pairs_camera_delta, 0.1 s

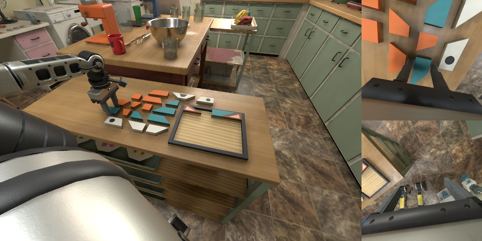R 460 5 167, 0 70 72, 78 45 -44, 110. L -296 -49 622, 0 70 72, -25 70 -67, 47. Base. Head 39 46. Camera 437, 0 -70 -72

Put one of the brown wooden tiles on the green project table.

R: position x=+0 y=+0 z=+0 | L: position x=+0 y=-6 z=-6 rotation rx=+0.0 ry=+0.0 rz=-0.1 | base forward=+0 left=+0 turn_left=+0.0 | head pan=-0.2 tilt=+0.0
